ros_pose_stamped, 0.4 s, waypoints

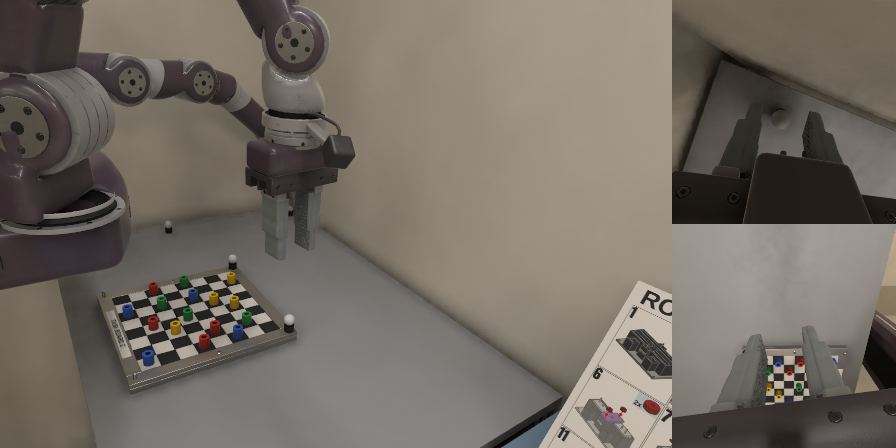R 279 -339 293, 0 0 -100, -99 -17 0, 34. L 675 366 55, 36 8 -93, 20 -98 0, 40. Base. Camera 26 -783 533, 54 75 -39, 83 -56 7
right_pose: {position: {x: 0.2794, y: -0.3386, z: 0.2925}, orientation: {x: 0.765, y: -0.644, z: 0.000, w: 0.001}}
right_gripper: {position: 0.0337}
left_pose: {position: {x: 0.6753, y: 0.3658, z: 0.0552}, orientation: {x: -0.977, y: -0.100, z: -0.187, w: 0.021}}
left_gripper: {position: 0.0397}
base: {forward: 0.0000, left: 0.0000, turn_left: 0.000}

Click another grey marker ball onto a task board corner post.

right_pose: {position: {x: 0.2795, y: -0.3385, z: 0.2925}, orientation: {x: 0.765, y: -0.644, z: 0.000, w: 0.001}}
left_pose: {position: {x: 0.6756, y: 0.3666, z: 0.0219}, orientation: {x: -0.977, y: -0.101, z: -0.187, w: 0.021}}
base: {forward: 0.0001, left: 0.0000, turn_left: 0.000}
